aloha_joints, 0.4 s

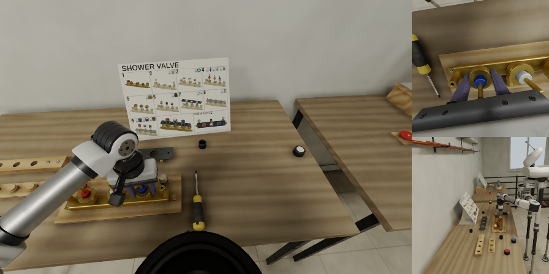R joints -99 88 81 140 85 98 133, 509 151 69, -1 1 -100, -9 100 1, 45. Torso joints 591. Base. Head -6 47. Camera 249 -8 563, 68 -7 -73, -10 -100 0
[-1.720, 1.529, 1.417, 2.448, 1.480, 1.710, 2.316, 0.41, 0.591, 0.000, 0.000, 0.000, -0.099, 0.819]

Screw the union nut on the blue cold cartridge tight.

[-1.723, 1.557, 1.417, 2.447, 1.463, 1.688, 2.388, 0.32, 0.590, 0.000, 0.000, 0.000, -0.100, 0.819]
